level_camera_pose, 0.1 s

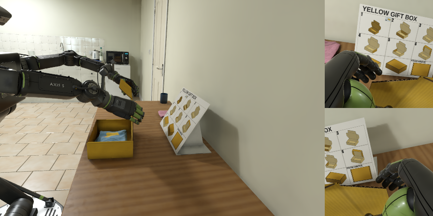R -117 274 788, 11 67 74, 99 0 -15, 58, tips 15 10 124, 21 83 125, 4 83 125, -12 84 122, -27 86 109. L -180 272 1168, 34 67 -66, -89 0 -45, 57, tips 15 -10 124, 21 -83 125, 4 -83 125, -13 -83 122, -27 -85 109. Base. Camera 511, 2 29 96, 100 -5 0
R471569447511567574599500485058t500500500i500500500m500500500r500500500l500500500 L455568542534567434411500455057t500500500i500500500m500500500r500500500l500500500 B500500500

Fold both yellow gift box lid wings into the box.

R471570448511567574599500485058i500501500m500501500l500499500 L456569541534567434411500454057t500499500
